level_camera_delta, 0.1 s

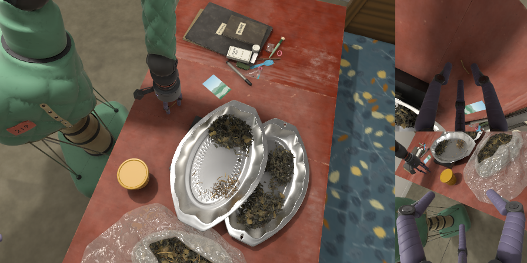R -384 552 -65, 68 64 37, 50 -3 -87, 102. L -89 775 400, 0 100 0, -67 0 74, 44. Camera 805, 1 93 36, 100 -1 0

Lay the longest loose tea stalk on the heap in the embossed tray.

R500500500500500500500 L497513501500500500500
